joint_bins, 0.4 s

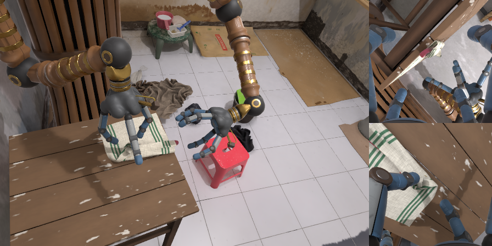R joints -26 3 -22 124 -14 -114 131, 451 69 839, 31 0 -95, 0 -100 0, 60, tips 0 -40 179, 144 0 160, 0 40 179, -144 0 159. L joints 94 53 -117 85 125 -75 160, 457 299 761, -2 -94 -35, 100 -2 -1, 161, tips 0 93 179, 89 0 179, 0 -88 179, -89 0 179. Torso joints 363. Camera 934 -37 1540, -53 34 -77, 38 91 15

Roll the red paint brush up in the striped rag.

128 128 128 128 128 128 128 79 128 128 128 128 128 128 128 128 128 128 128 128 118 114 135 95 145 104 106 171 128 119 128 117 128 128 128 140 128 139 128 128 128
